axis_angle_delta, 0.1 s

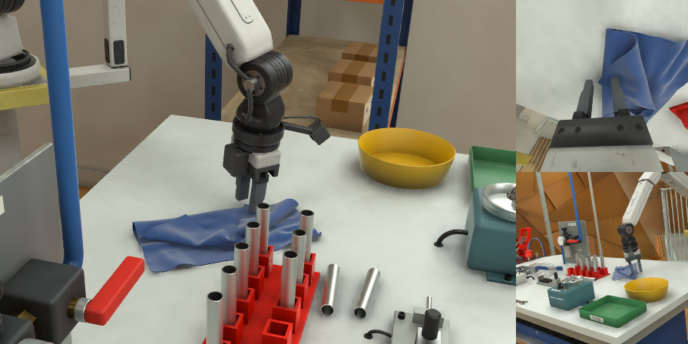R 494 253 920, -13 -1 -99, 99 3 -13, 26. Camera 1230 -190 1374, -77 48 -43, 51 86 4

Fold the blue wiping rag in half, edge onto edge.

position: -0.1 0.1 -0.2; rotation: 0.05 -1.00 0.00 3.5
